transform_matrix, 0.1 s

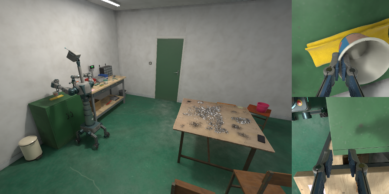R 433 -207 1043, 1 0 -100, 100 -7 1, 30. L 606 43 1013, 4 11 -99, 37 92 12, 3. Base. Camera -1779 1772 1958, 30 -87 -39, -94 -33 1
right matrix: 0.071 0.997 0.006 0.433 0.997 -0.071 -0.002 -0.207 -0.002 0.006 -1.000 1.043; gripper: 0.030
left matrix: -0.928 0.371 0.042 0.606 0.374 0.920 0.114 0.043 0.004 0.122 -0.993 1.013; gripper: 0.003
base: 0.000 0.000 0.000

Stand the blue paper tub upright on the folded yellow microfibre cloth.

right matrix: 0.071 0.997 0.005 0.434 0.997 -0.071 -0.002 -0.207 -0.002 0.005 -1.000 1.042
left matrix: -0.924 0.378 0.053 0.613 0.382 0.918 0.110 0.038 -0.007 0.122 -0.993 0.993; gripper: 0.000
